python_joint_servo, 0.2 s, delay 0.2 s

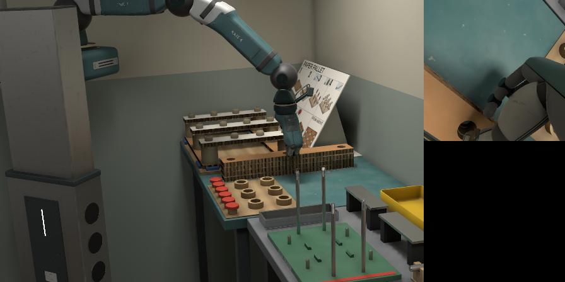R joints 75 79 55 44 65, 257 -592 56, 47 37 -80, -61 -52 -59, 19, tips 21 4 124, 20 36 110, 5 40 64. Torso joints 868. Base. Camera -1341 -1272 563, 83 49 -25, 49 -87 -6
arm.servo_j([1.309, 1.386, 0.968, 0.766, 1.139])
arm.gripper.move(0.019)
arm.move_thumb(0.021, 0.004, 0.124)
arm.move_index(0.020, 0.036, 0.110)
arm.move_middle(0.005, 0.040, 0.064)
torso.move(0.868)
base.move(0.000, 0.000, 0.000)

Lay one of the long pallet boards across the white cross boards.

arm.servo_j([1.309, 1.457, 0.896, 0.767, 1.122])
arm.move_index(0.019, 0.037, 0.110)
